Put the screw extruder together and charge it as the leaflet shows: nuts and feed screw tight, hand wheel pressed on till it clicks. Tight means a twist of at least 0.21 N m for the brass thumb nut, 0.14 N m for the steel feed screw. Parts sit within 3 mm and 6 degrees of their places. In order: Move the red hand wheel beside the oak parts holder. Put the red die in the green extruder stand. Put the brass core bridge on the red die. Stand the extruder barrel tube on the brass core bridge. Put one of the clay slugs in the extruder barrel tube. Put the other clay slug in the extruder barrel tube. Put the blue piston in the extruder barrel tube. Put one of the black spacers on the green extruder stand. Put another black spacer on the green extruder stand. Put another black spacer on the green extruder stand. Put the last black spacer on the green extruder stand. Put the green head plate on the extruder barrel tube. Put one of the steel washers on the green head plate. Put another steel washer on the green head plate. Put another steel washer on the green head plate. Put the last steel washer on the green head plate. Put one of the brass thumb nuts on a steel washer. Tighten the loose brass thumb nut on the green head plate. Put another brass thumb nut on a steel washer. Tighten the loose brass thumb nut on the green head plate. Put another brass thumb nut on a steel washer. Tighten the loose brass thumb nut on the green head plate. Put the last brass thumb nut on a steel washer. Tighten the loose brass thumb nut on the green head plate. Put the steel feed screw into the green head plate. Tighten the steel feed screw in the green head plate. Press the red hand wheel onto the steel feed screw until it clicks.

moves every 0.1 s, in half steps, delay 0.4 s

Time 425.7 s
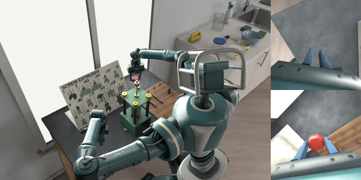C543 R506744543500600500596500528054e576677515 L459752416500600500488500599022e460685341

R497420427498470500500e506452485
R498418425498470500500
R498418425500468500500
R498420425500468498500
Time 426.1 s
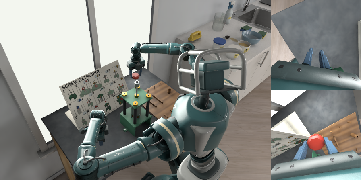C543 R505726528500600501590499544054e579664513 L459752416500600500488500599022e460685341

R498420425498468498500
R497420427498470500500e493458468
R497420427500472500500
R500420425500472500500
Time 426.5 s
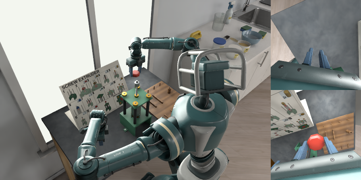C543 R505708511500600501576500565054e580655509 L459752416500600500488500599022e460685341

R498420425500474500500
R497426429500480500500
R498438433500484498500
R500472451498488498500e490482472
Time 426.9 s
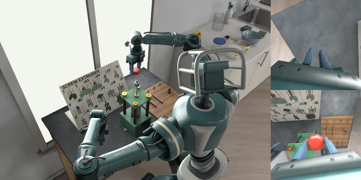C543 R504691495500600501560499580054e578647502 L459752416500600500488500599022e460685341

R498506471
hold
R500504498
R500500500
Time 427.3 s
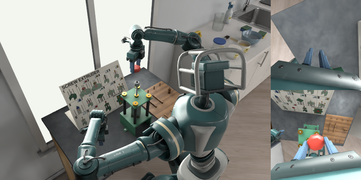C543 R504676480501600501547499588054e575641494 L459752416500600500488500599022e460685341

hold
R500502498
R502504486
R505506470
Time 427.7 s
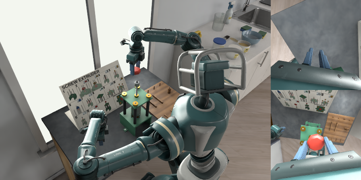C543 R504678478501600500546500589054e575641494 L459752416500600500488500599022e460685341

R507510455
R510512447
R509510455498500502500
R505510470
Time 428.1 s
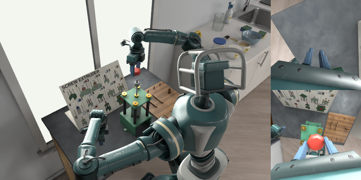C543 R505678475501600500546500589054e575641494 L459752416500600500488500599022e460685341

R502514486498500500500
R501516494
R500510500
hold
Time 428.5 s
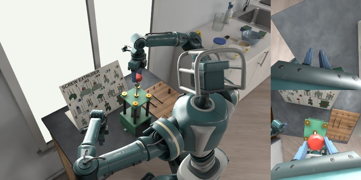C543 R506681465500600500546500589054e575640493 L459752416500600500488500599022e460685341

hold
hold
R500504500e503496496
R500508500
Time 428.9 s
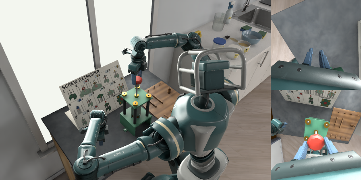C543 R506683465501600499546500589054e574641494 L459752416500600500488500599022e460685341

R500510500
R500512500
R500512500
R500510500
R500510498
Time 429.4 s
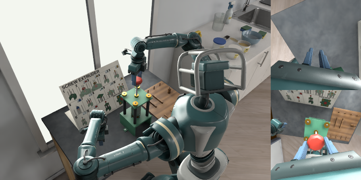C543 R506684465500600499546500589054e575641493 L459752416500600500488500599022e460685341

hold
hold
R500508500
R500504500
R500500498
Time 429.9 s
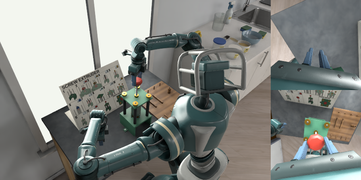C543 R506685465500600500546500589054e575641494 L459752416500600500488500599022e460685341

R500498498
hold
hold
R500498500500500500514
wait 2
R500500500
R500488500
R500470500
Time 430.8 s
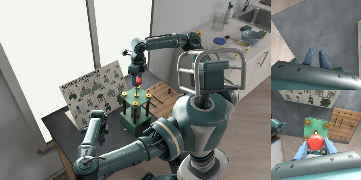C543 R506685465501600500546500589062e575641494 L459752416500600500488500599022e460685341

R510452502500500500532
R528442504
R551444512e545474509
R572460517e565476524
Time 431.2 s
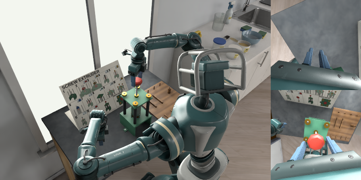C543 R506683465501600500546500589068e575640493 L459752416500600500488500599022e460685341

R584472519e574484534
R588476520e576490534
R582482519e572496530
R574492518e565502526
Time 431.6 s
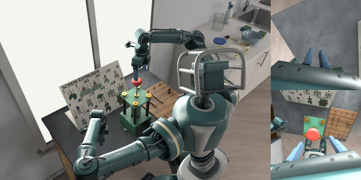C543 R514671467500600500546500589096e584635495 L459752416500600500488500599022e460685341

R555508513e549508524
R527524506e525510518
R508526501e508508511
R500514500
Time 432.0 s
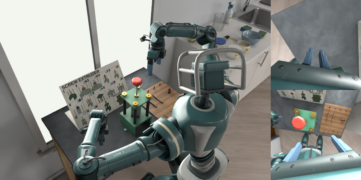C543 R531667470500600500546500589100e596634500 L459752416500600500488500599022e460685341

hold
hold
hold
hold
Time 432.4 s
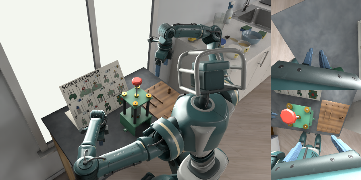C543 R538671472501600500546500589100e603636504 L459752416500600500488500599022e460685341

hold
hold
hold
hold
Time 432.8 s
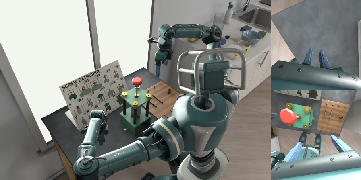C543 R538671472501600500546500589100e603636504 L459752416500600500488500599022e460685341

hold
hold
hold
hold
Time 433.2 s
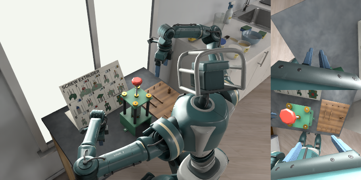C543 R538671472501600500546500589100e603636504 L459752416500600500488500599022e460685341

done
